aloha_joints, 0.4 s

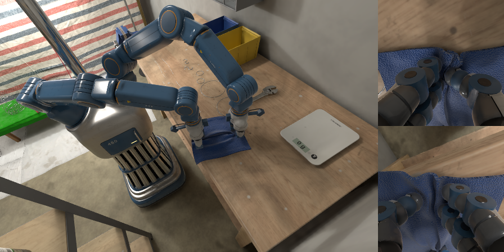R joints -44 86 11 36 -22 72 -102, 443 317 25, -2 9 -100, -92 39 5, 19, tips 0 -34 115, 15 10 118, -15 6 119. L joints 41 43 22 74 141 -63 -31, 499 464 25, -3 2 -100, 92 -39 -3, 1, tips 0 16 116, 16 -8 120, -15 -6 119. Torso joints 160. Camera 825 170 642, -58 18 -80, 47 87 -14
[0.720, 0.758, 0.381, 1.285, 2.453, -1.093, -0.537, 0.01, 0.000, 0.016, 0.116, 0.016, -0.008, 0.120, -0.015, -0.006, 0.119, -0.766, 1.494, 0.197, 0.622, -0.378, 1.256, -1.773, 0.17, 0.000, -0.034, 0.115, 0.015, 0.010, 0.118, -0.015, 0.006, 0.119, 0.160]

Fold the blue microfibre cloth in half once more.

[0.721, 0.768, 0.379, 1.278, 2.455, -1.094, -0.538, 0.00, 0.000, 0.006, 0.111, 0.016, 0.000, 0.116, -0.016, 0.002, 0.114, -0.763, 1.509, 0.198, 0.611, -0.378, 1.255, -1.779, 0.00, 0.000, -0.021, 0.111, 0.015, -0.003, 0.113, -0.015, -0.004, 0.113, 0.159]
